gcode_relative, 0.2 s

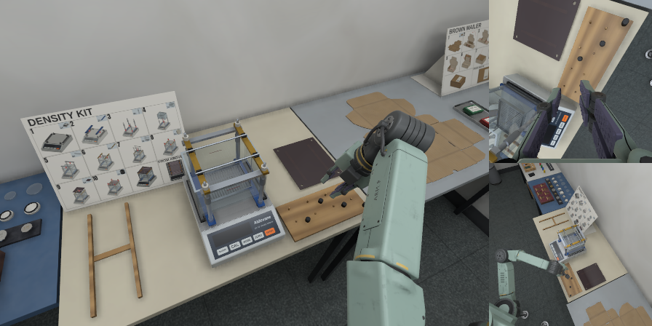R 619 -214 1005, 27 -15 -95, -90 30 -31, 30. Base. Camera 663 240 1542, 27 -59 -76, -90 -44 1

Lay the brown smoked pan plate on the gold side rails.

G91 G1 X3.1 Y-43.8 Z-25.2 A-0.9 B-4.5 C-6.9 S30.0
